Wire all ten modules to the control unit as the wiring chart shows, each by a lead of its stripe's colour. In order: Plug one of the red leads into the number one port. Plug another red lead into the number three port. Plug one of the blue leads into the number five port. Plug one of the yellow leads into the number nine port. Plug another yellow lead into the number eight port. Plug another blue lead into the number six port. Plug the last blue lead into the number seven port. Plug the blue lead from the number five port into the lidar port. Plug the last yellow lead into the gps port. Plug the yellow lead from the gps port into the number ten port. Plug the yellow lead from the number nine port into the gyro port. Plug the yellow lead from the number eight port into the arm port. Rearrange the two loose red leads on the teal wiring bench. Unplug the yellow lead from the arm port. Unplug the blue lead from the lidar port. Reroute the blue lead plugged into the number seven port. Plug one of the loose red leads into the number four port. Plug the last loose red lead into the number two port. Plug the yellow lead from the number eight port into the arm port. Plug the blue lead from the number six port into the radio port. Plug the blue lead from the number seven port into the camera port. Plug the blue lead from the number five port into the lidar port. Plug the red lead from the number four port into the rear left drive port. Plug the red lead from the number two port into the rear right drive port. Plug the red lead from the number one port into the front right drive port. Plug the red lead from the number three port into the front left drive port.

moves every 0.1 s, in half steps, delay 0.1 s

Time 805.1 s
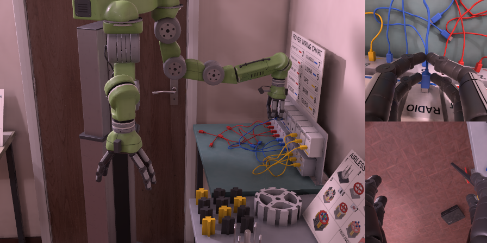C522 R459658532496600500597504475126t518426647i518574647m482574647r482426647e452623605 L607698751498600496474503597000t518507647i518492647m482486648r482515648e532641745

L506500502500500496500t500481489i500528483m500532482r500467482
L506498502t500473482i500538471m500543470r500457470
L504498502
L506498504
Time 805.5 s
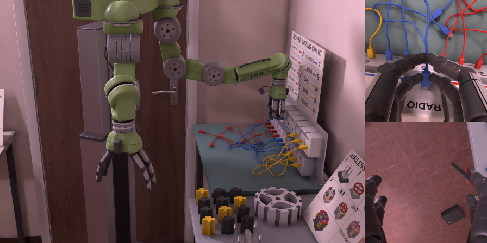C522 R459658532496600500597504475126t518426647i518574647m482574647r482426647e452623605 L608698751499600496474503597000t518505645i518495645m482489646r482511646e533642745

L508498504
L510498504
L512498504500500498500
L512496504
